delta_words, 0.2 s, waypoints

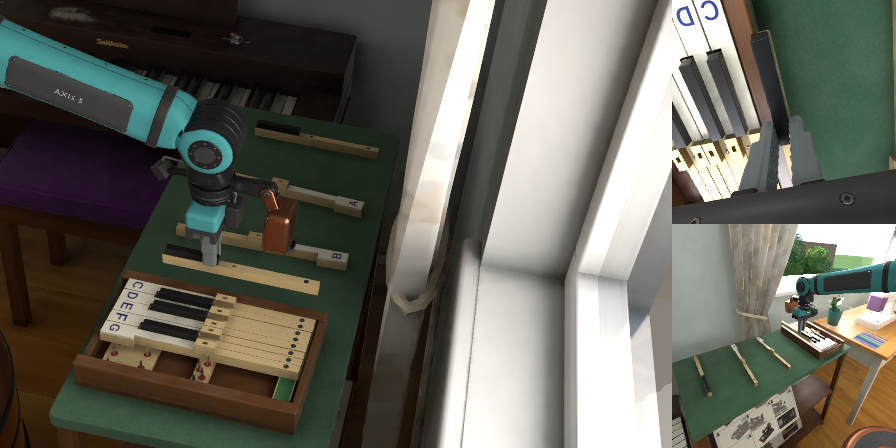R -100 1024 1113, 0 100 1, 21 -1 98, 11. Camera 1137, 6 65 76, 100 -9 0

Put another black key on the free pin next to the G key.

R left 10 near 61 tipnear 1 close 11
